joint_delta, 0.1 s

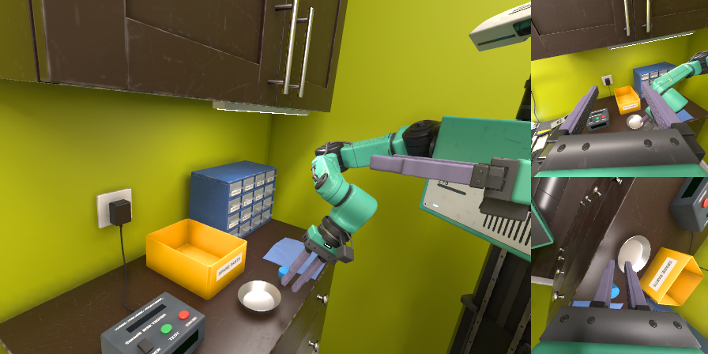R joints 56 55 -76 125 -142 86 -5, 403 -144 920, 46 -13 -88, 84 -25 48, 18. L joints 1 22 14 142 -98 67 -29, 375 46 1245, 56 -83 -7, -83 -55 -6, 80. Torso joints 831. Camera 629 332 1300, -27 -93 -26, -96 25 10

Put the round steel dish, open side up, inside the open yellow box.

R498500499495499496499500 L500500500501500500501500
